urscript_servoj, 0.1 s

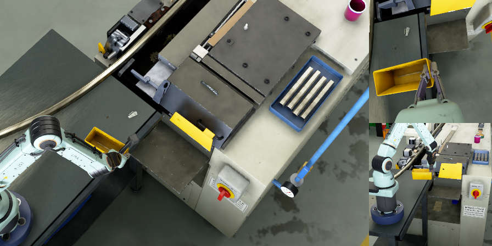R joints 21 38 -20 123 -33 -2 -37, 365 -155 248, 49 9 -87, 14 -99 -2, 2. Camera -87 -580 1992, 34 19 -92, 63 -77 8
servoj([0.3749, 0.6611, -0.3496, 2.1437, -0.5748, -0.0335, -0.6494])
rq_move(249)

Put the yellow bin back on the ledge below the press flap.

servoj([0.4142, 0.7259, -0.3471, 1.9675, -0.5785, 0.0438, -0.5602])
rq_move(255)
